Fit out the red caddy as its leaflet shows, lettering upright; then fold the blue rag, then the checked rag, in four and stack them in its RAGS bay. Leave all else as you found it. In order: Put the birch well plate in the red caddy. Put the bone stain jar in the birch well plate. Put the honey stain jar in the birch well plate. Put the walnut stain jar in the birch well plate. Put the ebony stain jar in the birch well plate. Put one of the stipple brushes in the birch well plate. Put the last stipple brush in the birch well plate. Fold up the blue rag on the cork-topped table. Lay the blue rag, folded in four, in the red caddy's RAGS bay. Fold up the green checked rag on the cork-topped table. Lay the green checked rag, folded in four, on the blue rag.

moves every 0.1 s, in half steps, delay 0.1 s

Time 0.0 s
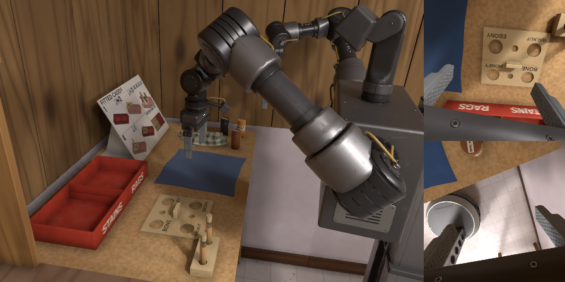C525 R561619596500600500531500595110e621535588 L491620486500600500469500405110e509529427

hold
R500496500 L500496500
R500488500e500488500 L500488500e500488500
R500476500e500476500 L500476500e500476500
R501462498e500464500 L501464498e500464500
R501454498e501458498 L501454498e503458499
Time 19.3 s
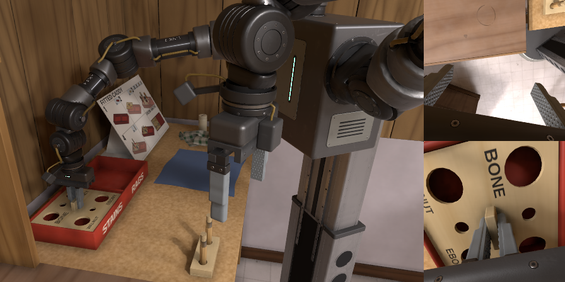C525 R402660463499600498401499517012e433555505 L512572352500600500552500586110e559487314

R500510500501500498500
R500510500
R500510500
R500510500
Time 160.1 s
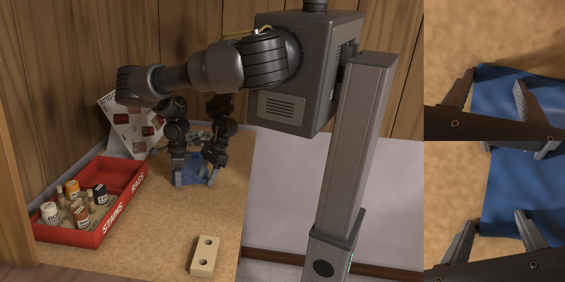C525 R498672525469594485448497586057e528578592 L473673523500600504486496599056e449569476

R500510500500500500487 L501510498500500500490
R499510502 L500510500500500500490
R499510504500500500475 L499510502500500500490
L499510504501500498490
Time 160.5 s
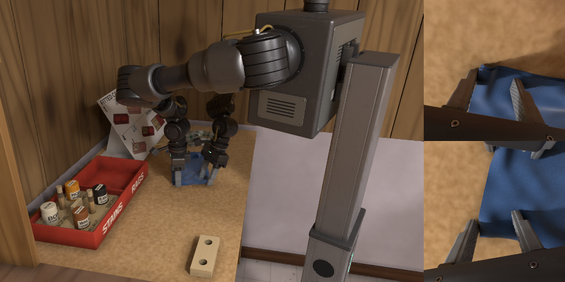C525 R498672525469594485449496586041e528578593 L473673523499600504486496599046e449569476

R499510504501500498490 L499510504501500498490
R499510504501500498490 L498510506498500499490
R499510502499500497490 L499510504498500499490
R499510502499500497490 L499510502498500499490
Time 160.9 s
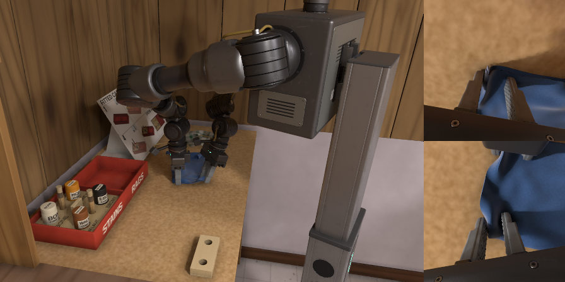C525 R497672526468594486449495586016e528578593 L473673524499600504486496599027e449569476

R499510504499498497492 L498510499498500499490
R500510504499498497493 L498512499498500499490
R500510506 L498512499498500499491
L498512499498498499494
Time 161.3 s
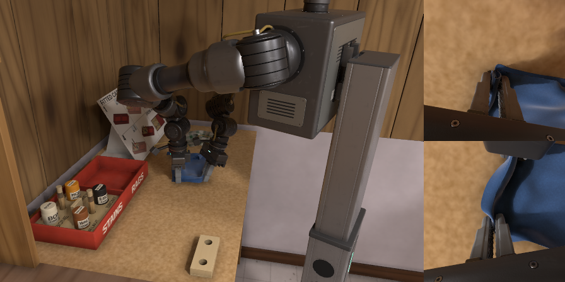C525 R497672526469594485448496585006e529578593 L473673525499600505486495599010e450569477

L496512499498498499495
L496512500498500499500
hold
hold
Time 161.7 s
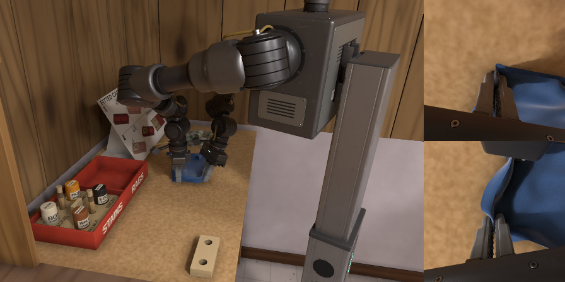C525 R497672526469594485448497585006e529578593 L473673524500600504486496599005e450569477

hold
L496512500498500499490
hold
hold
hold
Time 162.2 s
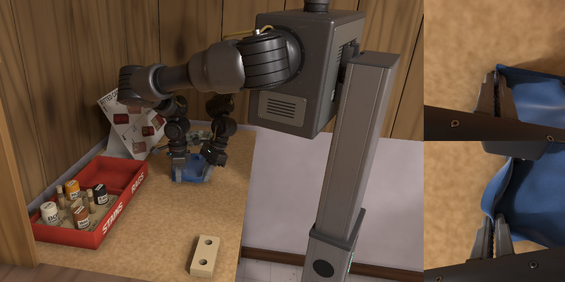C525 R497672526469594485448497585006e529578593 L473673524500600504486496599004e450569477

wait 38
L495510502
R500508504 L495508502
R500506504 L495506502
R499494508 L494496504
R497470514 L494470511
R497442518 L495442519
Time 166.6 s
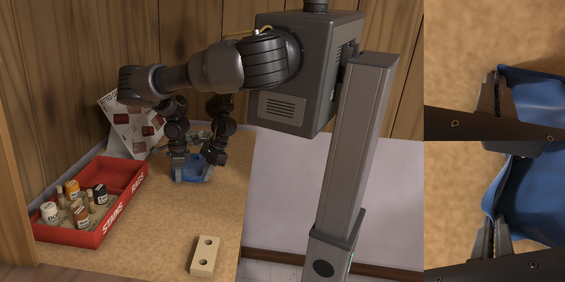C525 R497671527469594485448497586004e529578594 L473672525500600504486497599003e450569477

R499422521e488434521 L496422522
R499420521e488430521 L498420523
R499432519e492440516 L497432518499500502500
R499452515e498460512 L497452514
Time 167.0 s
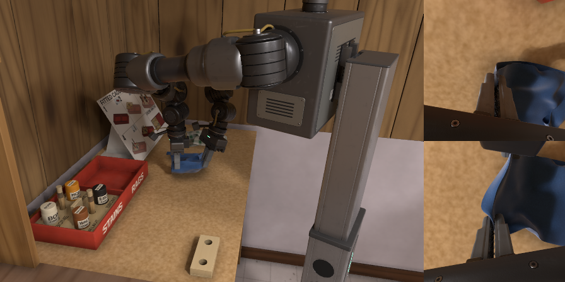C525 R496657531469594485448497586004e527566598 L472658529500600504486496599003e448559479

R499478508e497476503 L499476508
Re498492499
hold
R501500498
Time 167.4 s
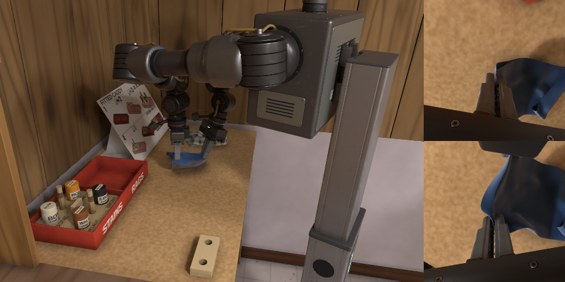C525 R496651533469594485448497586004e527560600 L472652531499600503486496599003e448555480

hold
hold
R500496500 L498496499502500501500
R500474500499500502500 L498472499505498504500
R497444501497500503500 L496442499512498507500
